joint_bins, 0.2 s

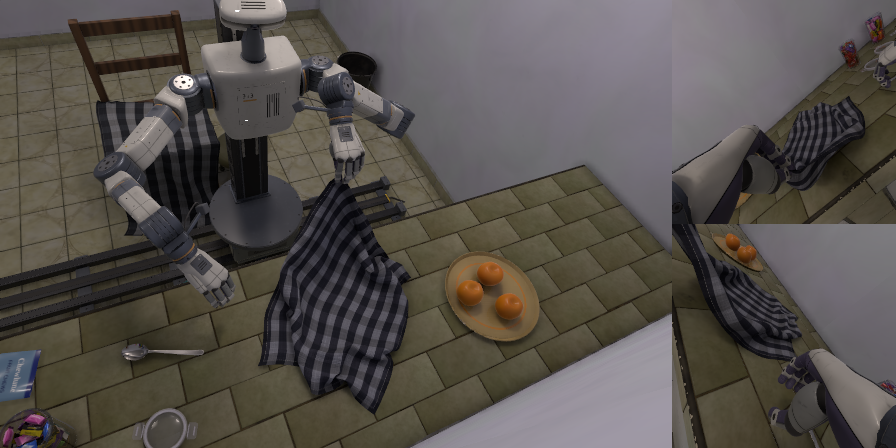R joints 82 45 -57 69 85 -72 -16, 701 -296 90, 8 4 -100, 81 57 9, 35, tips 15 22 125, 21 71 125, 4 72 125, -12 72 122, -27 75 109. L joints 94 24 -53 103 53 -104 53, 576 67 247, 24 -2 -97, -96 12 -24, 0, tips 13 -45 124, 21 -50 126, 4 -52 126, -12 -47 122, -27 -49 109. Torso joints 537. Camera 1170 -318 1044, -48 33 -82, 40 91 13

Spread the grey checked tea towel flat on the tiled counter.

134 110 126 100 132 122 107 92 128 128 128 128 128 128 128 128 128 128 128 128 128 128 128 149 133 126 110 149 130 114 0 128 128 128 128 128 128 128 128 128 128 128 128 128 128 128 127
